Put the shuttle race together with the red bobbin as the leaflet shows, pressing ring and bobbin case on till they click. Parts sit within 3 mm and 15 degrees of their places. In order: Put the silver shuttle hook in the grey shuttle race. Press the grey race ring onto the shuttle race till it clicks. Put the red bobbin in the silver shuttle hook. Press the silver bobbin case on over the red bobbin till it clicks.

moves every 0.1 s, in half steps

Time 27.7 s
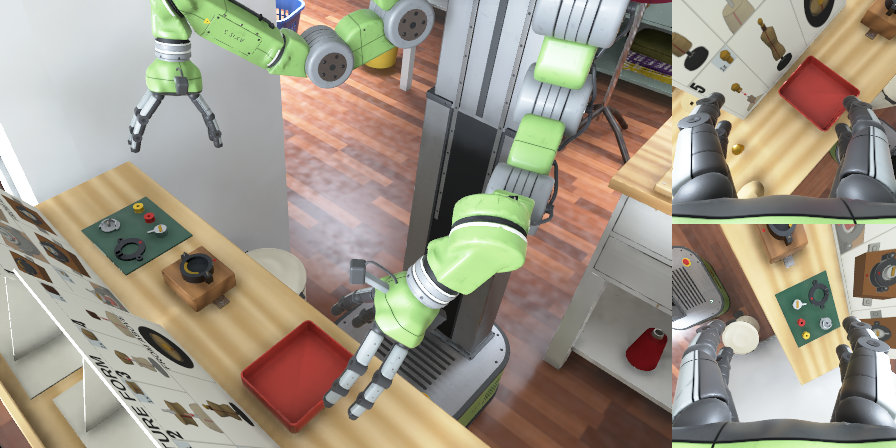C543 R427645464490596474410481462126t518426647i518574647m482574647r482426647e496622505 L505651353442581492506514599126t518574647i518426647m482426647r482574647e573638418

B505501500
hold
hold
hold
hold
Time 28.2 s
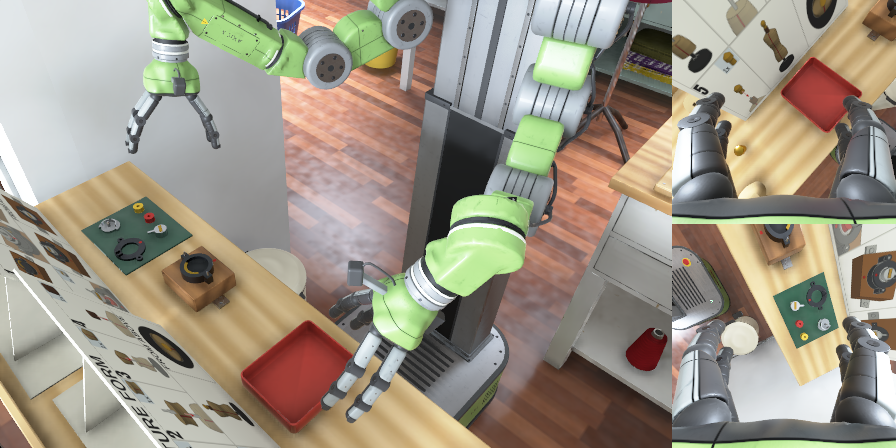C543 R426644463490596474410480462126t518426647i518574647m482574647r482426647e495622504 L505651352442581492505514599126t518574647i518426647m482426647r482574647e572638416

hold
hold
hold
hold
hold
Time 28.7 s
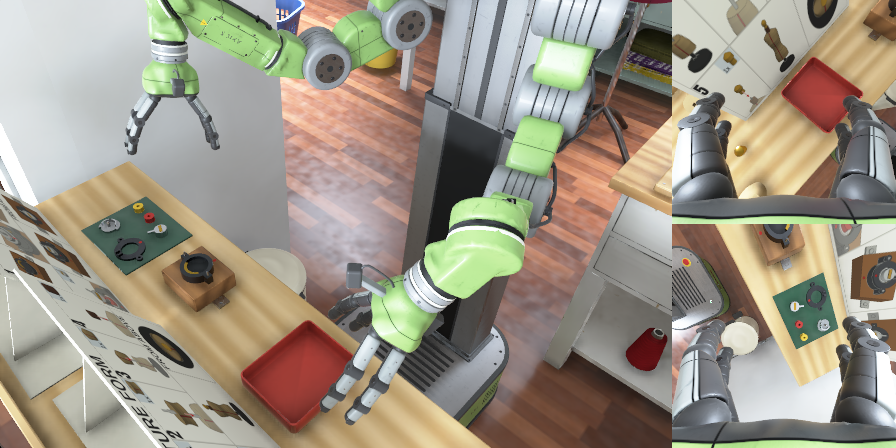C543 R426645463490596474410480462126t518426647i518574647m482574647r482426647e495622504 L504651352442581492505514599126t518574647i518426647m482426647r482574647e572638416

hold
hold
hold
hold
hold
R490508499501494497500t500504500i500496500m500496500r500504500
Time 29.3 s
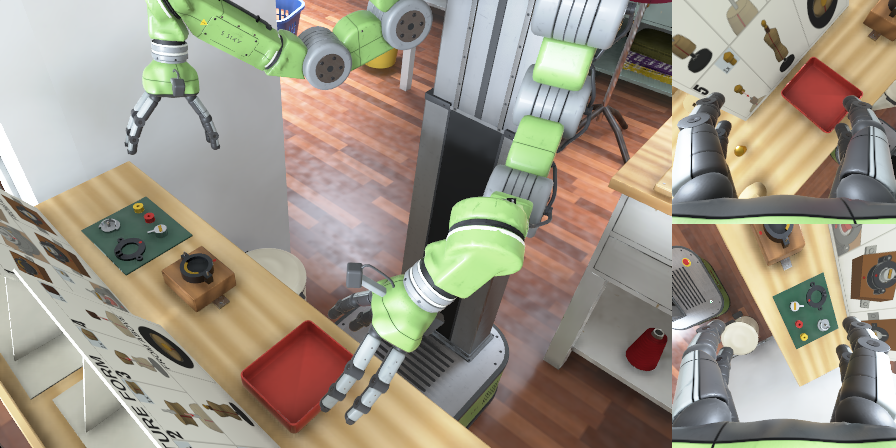C543 R426645463490596474410480462126t518426647i518574647m482574647r482426647e495622504 L504651352442581492505514599126t518574647i518426647m482426647r482574647e572638416

R475518496501486495500t500509500i500491500m500491500r500509500e470488492
R457530493502482492500t500512500i500489500m500489500r500511500e454482487 Le501498502
R441542490502480492500t500510500i500489500m500489500r500511500e438488480
R430556487502478492500t500507500i500489500m500489500r500511500
R424562484502478492500t500505500i500489500m500489500r500511500
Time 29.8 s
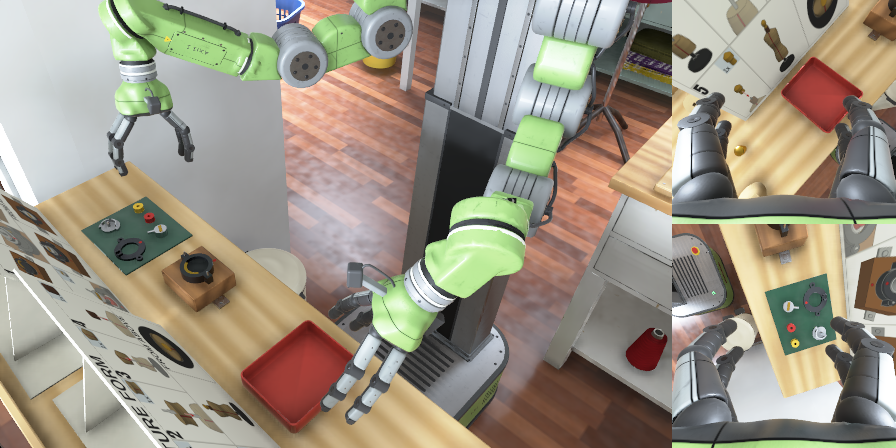C543 R414654460502597476416489447102t518441647i518558647m482558647r482442647e481620500 L505651352442581492505514599126t518574647i518426647m482426647r482574647e572638416

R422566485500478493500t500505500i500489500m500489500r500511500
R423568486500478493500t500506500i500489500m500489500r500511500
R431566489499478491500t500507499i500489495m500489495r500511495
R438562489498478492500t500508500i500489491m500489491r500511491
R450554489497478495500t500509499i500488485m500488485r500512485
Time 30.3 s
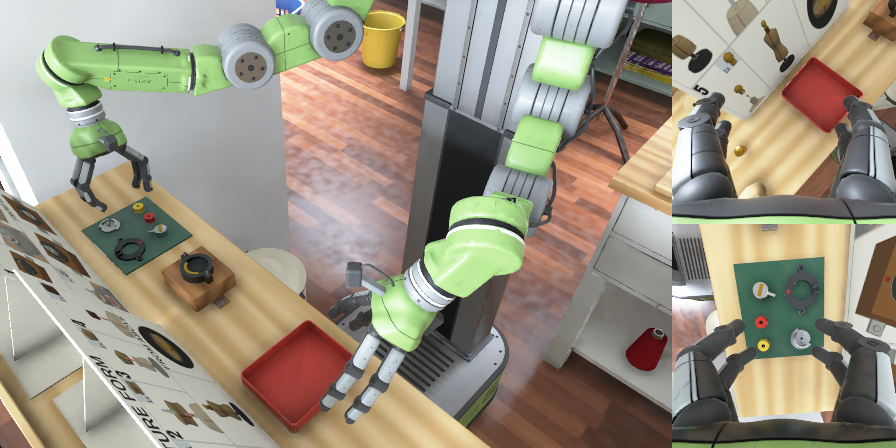C543 R395673456518596478428498431073t518451647i518540643m482540643r482460643e457616493 L504651352442581492505514599126t518574647i518426647m482426647r482574647e572638417

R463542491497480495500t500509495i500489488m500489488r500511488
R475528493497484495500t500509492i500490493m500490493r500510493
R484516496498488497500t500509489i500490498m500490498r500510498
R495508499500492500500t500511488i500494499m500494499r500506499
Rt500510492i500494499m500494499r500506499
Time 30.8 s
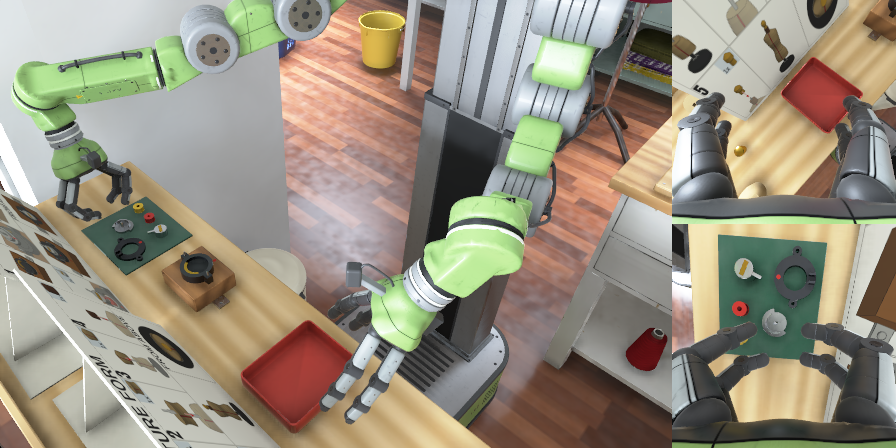C543 R389680454527594480438501421041t518467634i518524631m482524631r482476631e445607490 L504651352442581492505514599126t518574647i518426647m482426647r482574647e572638417

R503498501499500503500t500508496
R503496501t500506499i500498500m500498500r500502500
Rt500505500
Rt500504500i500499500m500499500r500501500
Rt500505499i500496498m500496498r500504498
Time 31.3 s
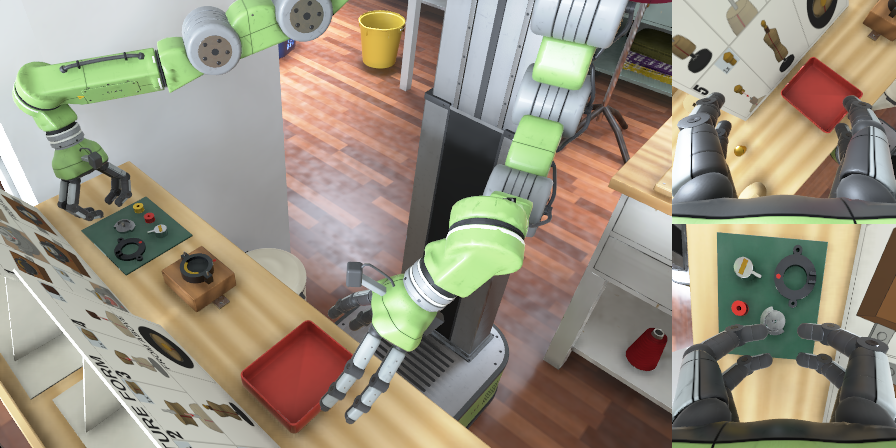C543 R389680454526594479438500421028t518477631i518521630m482521630r482479630e445608490 L504651352442581492505514599126t518574647i518426647m482426647r482574647e572638417

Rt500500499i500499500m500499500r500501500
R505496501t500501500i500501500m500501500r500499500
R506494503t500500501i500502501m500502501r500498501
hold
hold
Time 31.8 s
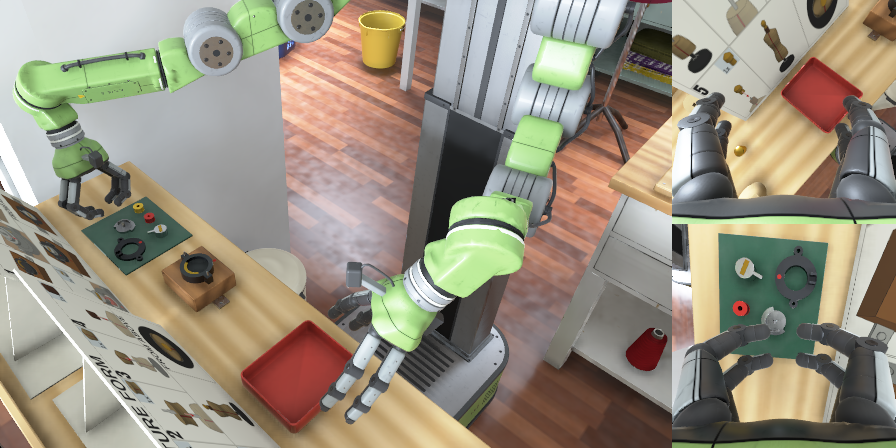C543 R389680454526594479438500421025t518479631i518521630m482521630r482479630e446608490 L504651352442581492505514599126t518574647i518426647m482426647r482574647e572638417

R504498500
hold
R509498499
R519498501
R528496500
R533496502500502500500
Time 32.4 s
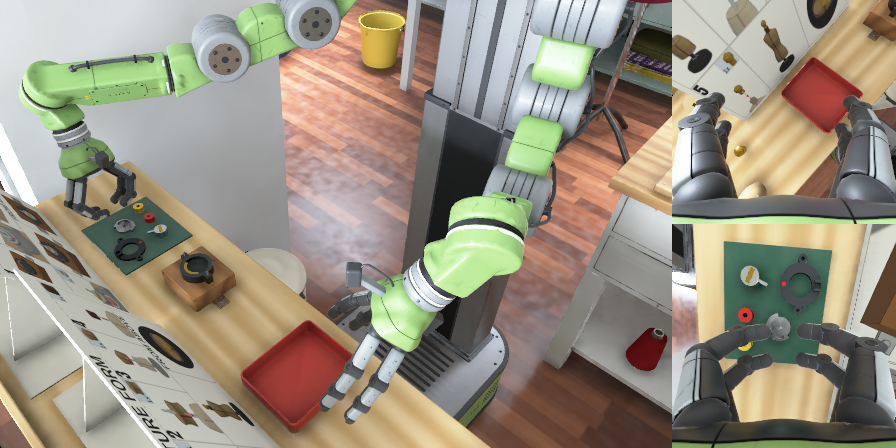C543 R393680454525595479438500421026t518479631i518521630m482521630r482479630e449611491 L504651352442581492506514599126t518574647i518426647m482426647r482574647e572638417

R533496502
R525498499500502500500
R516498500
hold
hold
